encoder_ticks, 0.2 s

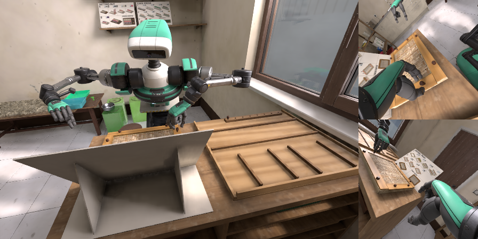R joints 106 122 -86 121 149 -50 -67, 425 -383 113, 35 33 -88, 64 60 48, 50, tips 15 2 124, 15 91 125, 6 44 74, -9 40 66, -21 40 59. L joints 107 65 -81 126 108 -63 -26, 432 100 66, 1 2 -100, -10 99 2, 24, tips 15 -27 124, 24 -66 125, 7 -66 125, -10 -40 64, -21 -39 59. Torso joints 106. Base. Camera 1098 70 476, -87 5 -49, 8 100 -4
3254,3433,1065,3420,3744,1484,1286,50,15,2,124,15,91,125,6,44,74,-9,40,66,-21,40,59,3266,2790,1128,3485,3277,1330,1756,24,15,-27,124,24,-66,125,7,-66,125,-10,-40,64,-21,-39,59,106,0,0,2048

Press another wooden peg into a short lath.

3254,3433,1065,3420,3744,1484,1286,50,15,2,124,15,91,125,6,44,75,-9,40,66,-21,40,59,3263,2809,1143,3467,3310,1316,1720,24,15,-28,124,24,-66,125,7,-66,125,-10,-40,66,-21,-39,59,106,0,0,2048
